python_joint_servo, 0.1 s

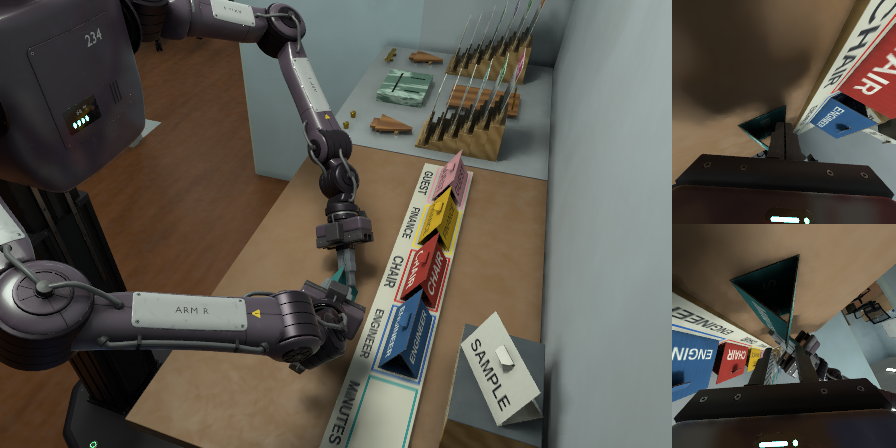R joints 66 26 -95 63 -36 43 54, 532 26 85, -16 87 -47, -96 -1 29, 30. L joints 62 51 -104 89 -8 12 20, 532 98 34, 35 -73 -59, 86 0 50, 1. Torso joints 776. Base. Camera 728 -550 783, -24 71 -66, 94 33 0
right.servo_j([1.161, 0.461, -1.658, 1.098, -0.623, 0.756, 0.941])
right.gripper.move(0.030)
left.servo_j([1.083, 0.893, -1.811, 1.556, -0.132, 0.216, 0.342])
left.gripper.move(0.001)
torso.move(0.776)
base.move(0.000, 0.000, 0.000)

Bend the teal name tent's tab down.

right.servo_j([1.144, 0.494, -1.684, 1.166, -0.534, 0.697, 0.939])
left.servo_j([1.081, 0.890, -1.813, 1.552, -0.133, 0.217, 0.341])
left.gripper.move(0.000)
